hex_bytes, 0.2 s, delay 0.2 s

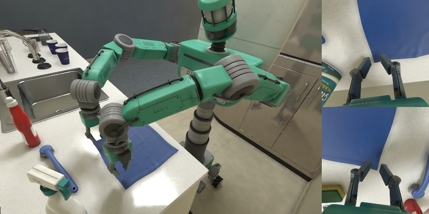R -222 513 473, 1 100 1, -76 1 -65, 24. L -102 512 332, 1 100 0, 74 -1 67, 24. Base. Camera 1485, 4 59 81, 100 -6 0

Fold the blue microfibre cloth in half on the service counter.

7FF802805800800800CC1802806801800800800CB9800800800
